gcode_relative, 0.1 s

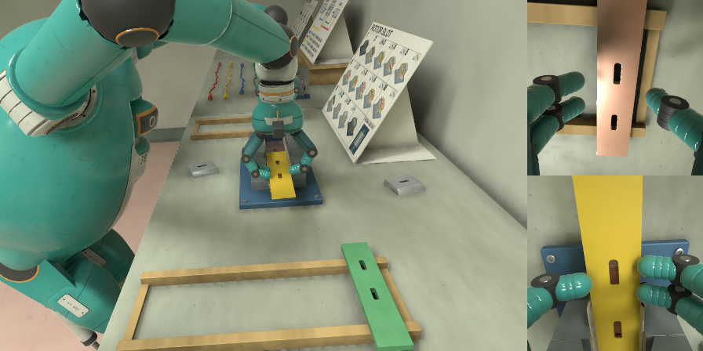R 422 -245 64, 0 0 -100, -99 11 0, 32, tips 0 -26 129, 12 24 131, -12 24 131. L 502 226 62, 0 0 -100, 99 -11 0, 49, tips 0 33 146, 12 -32 146, -12 -33 147. Base. Camera 305 -941 401, 11 90 -43, 99 -15 -5

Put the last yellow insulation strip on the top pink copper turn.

T1 M100 (thumb) 0.0 -2.0 0.5
T1 M100 (index) 0.0 2.2 0.1
T1 M100 (middle) 0.0 2.0 0.5
T2 G91 G1 X0.0 Y0.0 Z0.0 A0.0 B0.0 C0.0 S49.2
